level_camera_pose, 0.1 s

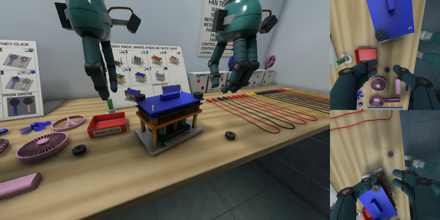R 138 54 265, 0 100 0, 20 0 -98, 34, tips 0 -26 146, 12 25 146, -12 25 146. L -125 57 231, 0 100 0, 29 0 -96, 34, tips 0 26 146, 12 -25 147, -12 -25 147. Head -6 25. Camera 202, 0 42 91, 100 0 0
R534513316500600500520500402034t500500500i500500500m500500500 L469514308500600500529500404034t500500500i500500500m500500500 E500500

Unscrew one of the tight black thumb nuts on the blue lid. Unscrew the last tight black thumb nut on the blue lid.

R531512317500600500477500403034i500499500 L474513310500600500487500401034
